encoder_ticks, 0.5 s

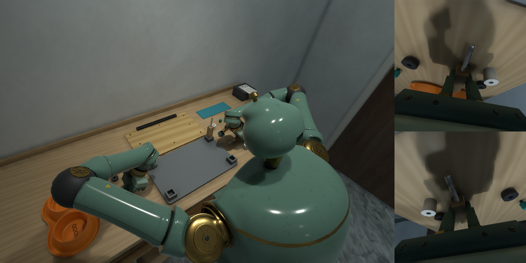R joints 127 45 -128 118 -133 111 -57, 464 -323 29, 0 -50 -87, 100 0 0, 23. L joints 130 43 -132 118 -129 107 -54, 464 321 28, 0 50 -87, -100 -1 0, 23. Torso joints 206. Base. Camera -14 386 772, 57 -48 -67, -58 -81 8
3492,2559,588,3393,532,3317,1400,23,3523,2534,545,3393,575,3268,1438,23,206,0,0,2048

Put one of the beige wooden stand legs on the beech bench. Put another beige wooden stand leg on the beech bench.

3471,2557,586,3387,523,3302,1414,34,3503,2533,543,3390,566,3254,1452,35,206,0,0,2048
